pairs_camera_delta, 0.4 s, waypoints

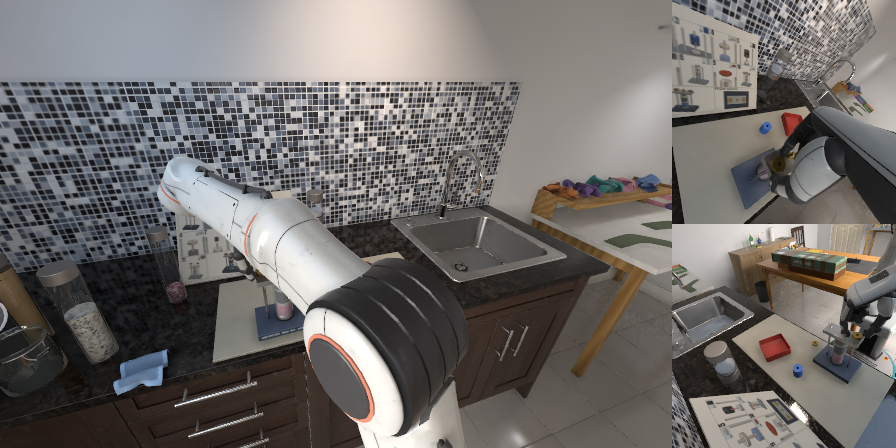R -188 110 700, -1 89 46, 60 -36 71, 22, tips 21 37 177, 22 97 178, 9 62 106, -14 57 94, -30 56 85. Camera 618, 0 -89 -46

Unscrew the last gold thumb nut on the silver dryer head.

position x=-2 y=+2 z=+1 rotation rx=-0.8 ry=+20.5 rz=+10.0 grip=-1 thumb thumb_x=+0 thumb_y=+0 thumb_z=+0 index index_x=+0 index_y=-1 index_z=+0 middle middle_x=+0 middle_y=+0 middle_z=+0 ring ring_x=+0 ring_y=+0 ring_z=+0 little little_x=+0 little_y=+0 little_z=+0
